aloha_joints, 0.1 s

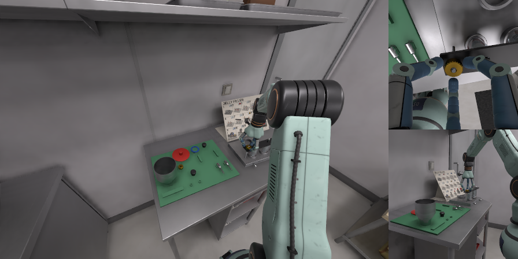R joints 46 27 90 6 58 91, 366 -376 138, 0 0 -100, -77 -64 0, 36, tips 0 -26 146, 22 13 146, -23 14 146. Torso joints 280. Base. Camera 48 167 665, 70 -39 -60, -49 -87 0
[0.797, 0.466, 1.576, 0.113, 1.013, 1.592, 0.26, 0.000, -0.026, 0.146, 0.022, 0.013, 0.146, -0.023, 0.014, 0.146, 0.280, 0.000, 0.000, 0.000]

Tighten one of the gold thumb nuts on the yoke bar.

[0.797, 0.466, 1.577, 0.112, 1.013, 1.590, 0.20, 0.000, -0.022, 0.146, 0.018, 0.011, 0.146, -0.020, 0.012, 0.146, 0.280, 0.000, 0.000, 0.000]
